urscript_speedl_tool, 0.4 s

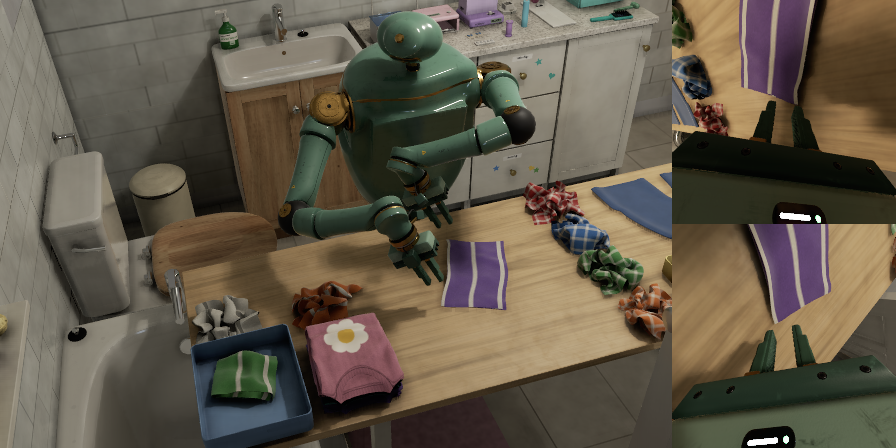R 155 1158 1246, 49 86 -12, 84 -50 -20, 24. L 205 1157 1465, 49 87 -11, -84 50 19, 24. Base. Camera 1243, -4 62 79, 100 7 0

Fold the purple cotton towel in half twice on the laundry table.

speedl(in_tool([0.012, 0.006, -0.012, 0.12, -0.08, 0.28]), a=5) # right
rq_move(135) # right
speedl(in_tool([0.004, -0.038, 0.013, -0.12, 0.15, 0.28]), a=5) # left
rq_move(135) # left
set_base([0.000, 0.000, 0.000])
